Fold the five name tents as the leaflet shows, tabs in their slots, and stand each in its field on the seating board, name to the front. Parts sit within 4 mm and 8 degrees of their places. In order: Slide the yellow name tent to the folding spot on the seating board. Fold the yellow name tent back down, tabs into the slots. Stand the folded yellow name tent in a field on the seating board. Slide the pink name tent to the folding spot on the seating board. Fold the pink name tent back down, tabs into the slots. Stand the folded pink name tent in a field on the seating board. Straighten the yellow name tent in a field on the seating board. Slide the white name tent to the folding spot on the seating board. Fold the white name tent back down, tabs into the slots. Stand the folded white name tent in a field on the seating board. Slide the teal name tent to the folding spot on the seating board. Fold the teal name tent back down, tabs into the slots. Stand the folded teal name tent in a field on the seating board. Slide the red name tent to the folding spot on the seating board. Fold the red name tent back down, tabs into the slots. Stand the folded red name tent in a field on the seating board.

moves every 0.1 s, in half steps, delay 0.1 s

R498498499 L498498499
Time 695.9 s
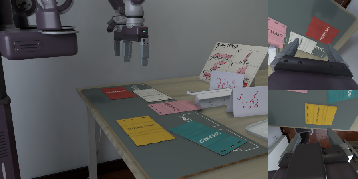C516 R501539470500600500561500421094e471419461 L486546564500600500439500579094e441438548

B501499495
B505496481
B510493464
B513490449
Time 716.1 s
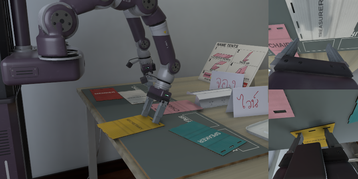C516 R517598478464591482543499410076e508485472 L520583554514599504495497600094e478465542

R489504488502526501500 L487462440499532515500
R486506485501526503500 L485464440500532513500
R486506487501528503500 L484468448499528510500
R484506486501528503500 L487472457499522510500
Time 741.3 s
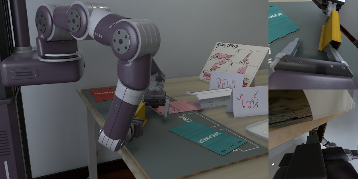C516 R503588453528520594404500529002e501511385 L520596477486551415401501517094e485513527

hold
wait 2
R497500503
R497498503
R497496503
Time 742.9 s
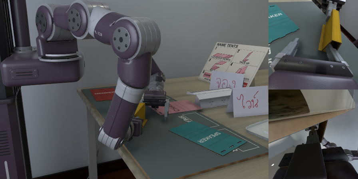C516 R503588453529521594404500529002e501511385 L520596477486551415401501517094e485513527

R497500501503500499508
hold
hold
hold
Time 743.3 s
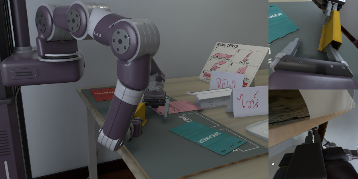C516 R503588453529519594404500529010e501511384 L520596477486551415401501517094e485513527

hold
R498498499
R496498492
R494496485
R493494478
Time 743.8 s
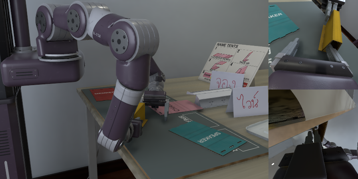C516 R503588452529519594404500529010e500511384 L520596477486551415401501517094e485513527

R490494473
R489494471
R490492473
R493492478
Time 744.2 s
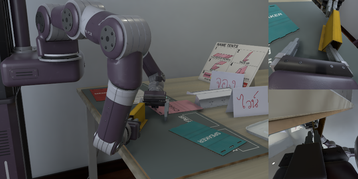C516 R501587446529519594404500529010e495510379 L520596477486551415401501517094e485513527

R495494484
hold
R498498499
hold
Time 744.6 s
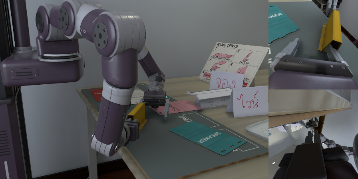C516 R500586443529519594404500529010e493508376 L520596477486551415401501517094e485513527

hold
R497498501499500496520 L497500501
R497496501496500488500 L499496504
R495492502495500479500 L501492509
R492490504492500474500 L502488518
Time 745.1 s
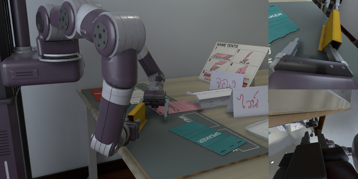C516 R500586443529519594404504529030e492508376 L520596477486551415401502517094e485512527

R490490503491500470500 L502482526
R490490503490500467500 L503474533
R490488505489500464500 L503462535
R490488505489500464500 L502452532
